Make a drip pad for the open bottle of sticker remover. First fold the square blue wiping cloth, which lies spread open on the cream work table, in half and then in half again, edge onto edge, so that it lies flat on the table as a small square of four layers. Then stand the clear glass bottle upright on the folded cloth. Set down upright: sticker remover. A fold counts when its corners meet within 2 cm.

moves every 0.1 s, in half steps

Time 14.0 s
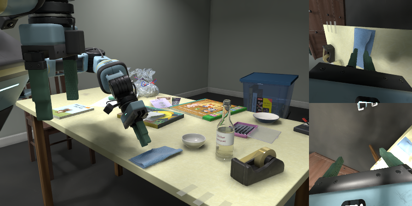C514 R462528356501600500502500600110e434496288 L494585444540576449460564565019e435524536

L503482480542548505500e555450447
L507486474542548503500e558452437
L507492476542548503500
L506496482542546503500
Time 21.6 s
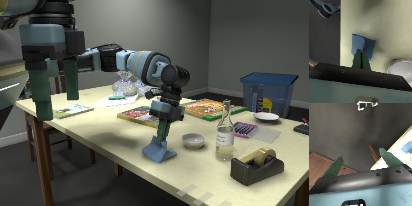C514 R463528357501600500502500600110e434495288 L505586445475594479572533562003e459521504

hold
L500500498500500500500
hold
L500500500
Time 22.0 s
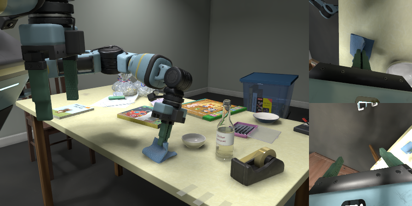C514 R462528356501600500502500600110e434495288 L506586445474594478571534561003e459522504

hold
L502506504500498500500
L506516506500496500500
L508524508500496500500
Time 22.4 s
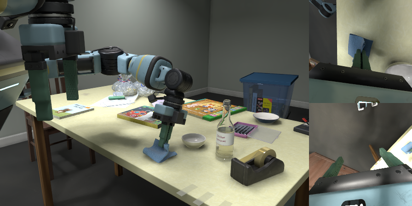C514 R462528356501600500502500600110e434495288 L506588446474594477570534562003e459523504

L508524508e502504496
L506516506e502502496
L502504502500500500510
L502500502
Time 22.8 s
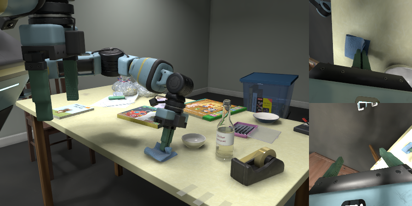C514 R462528356500600500502500600110e434496288 L507592447475594477570534563003e460524503

L506496504500500500520
L506496506
L506496506
L512486512
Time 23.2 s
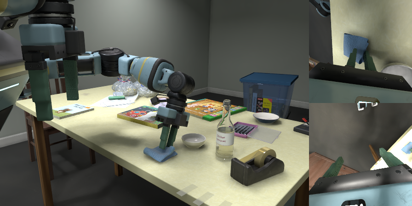C514 R462528356501600500502500600110e434496288 L509590448474594477570534563023e460524503

L520474515500500500514
L528462511500496494500
L536454503500492488520
L548444495498488480500
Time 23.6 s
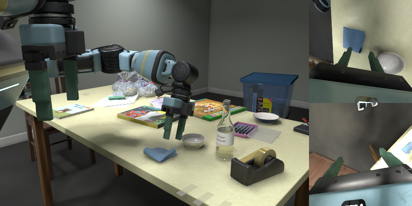C514 R462528356501600500502500600110e434496288 L516582450481595476569530566056e460521502

L556436487497486476511e500462492
L560432483497484472500
L565424478497480468500
L569422478495478464500
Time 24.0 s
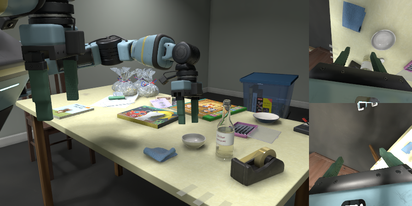C514 R462528356500600500502500600110e434496288 L528569447502596473566519573062e460513500

L570420480495478464500
L570420480497480466500e496462482
L568420480497480466500e497460478
L560430483497482470500e499470478
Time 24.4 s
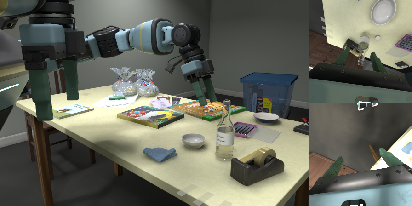C514 R463528356501600500502500600110e434496288 L544549442533590473556504583062e460505497

L548444489497486476500e498480484
L528468493498492484500e500488492
R500500500 L512486498
hold
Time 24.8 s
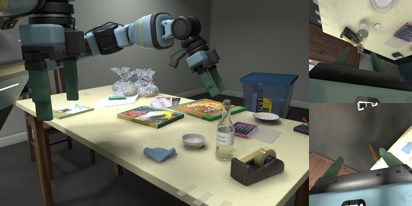C514 R462528356501600500502500600110e434496288 L549543441543587474552500586062e460502494

hold
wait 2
L508518496
L518534494500500500497
L522544489
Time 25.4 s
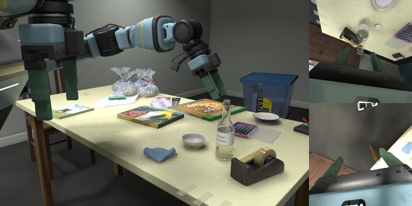C514 R462528356501600500502500600110e434496288 L551547440543587474552500585060e461505493

L522542489500498500494
L522542487
L520538488500500500494
L520536490
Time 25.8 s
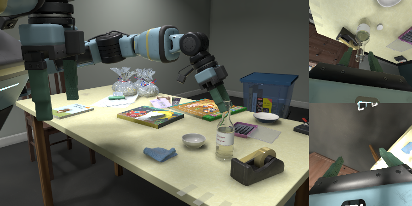C514 R462528356501600500502500600110e434495288 L555556437543587474551500586048e463511487

L518532492
L510520494
hold
hold
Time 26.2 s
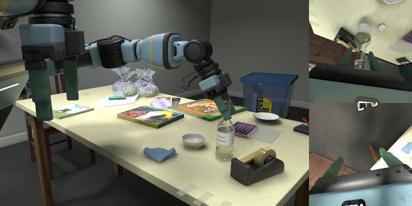C514 R462528356501600500502500600110e434496288 L558560436543587474552500586048e465514483

L500500500500500500460
L500500500500500500460
L500500498500500500460
L500500500500500500471
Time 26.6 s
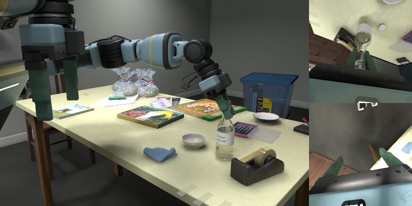C514 R462528356501600500502500600110e434496288 L558560436543587474551500586024e465514483

hold
hold
hold
hold
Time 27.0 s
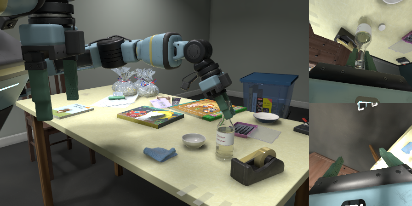C514 R462528356501600500502500600110e434496288 L558560436543587474552500586024e465514483

L498476500
Re500500500 L494452500e494468502
L474438503
L448444507
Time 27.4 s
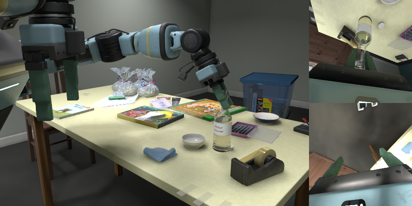C514 R463528356500600500502499600110e434495288 L556553436543587474552500586024e463508486

L426464512
L412484512500500500500
L404496512e458468583
L400498512e456470575
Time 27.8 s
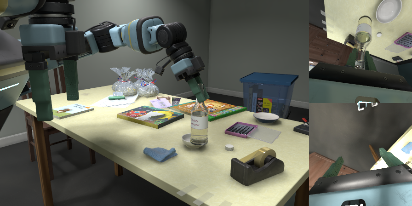C514 R463528356500600501502499600110e434496288 L535548439543586474551500586024e456501503

L398498515e456478569
L400500512e456484563
L406500512e459488553
L414506510e465502549
